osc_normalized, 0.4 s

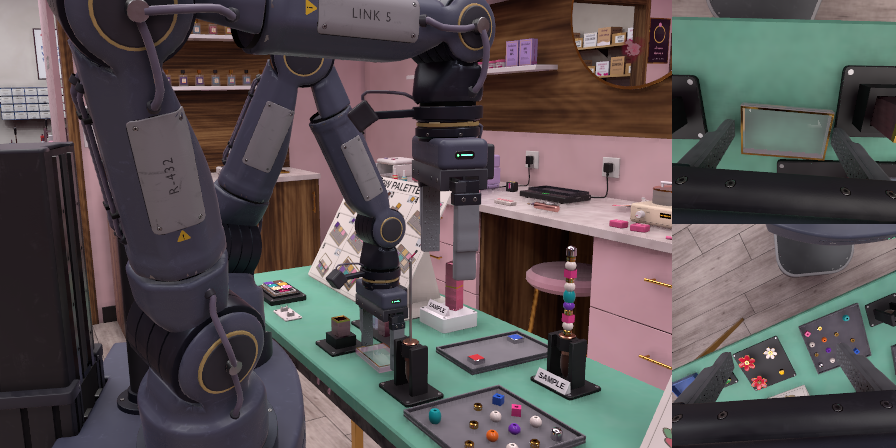R 323 -206 292, 0 0 -100, 0 100 0, 110. L 330 197 19, 0 -1 -100, -27 96 -1, 103. Base. Camera 134 -828 451, 12 97 -19, 99 -12 -2

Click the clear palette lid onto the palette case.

[0.000, 0.000, 0.000, 0.000, 0.000, 0.000, -1.00, 0.001, 0.002, 0.002, 0.010, -0.008, -0.001, -0.59, 0.000, 0.000, 0.000]
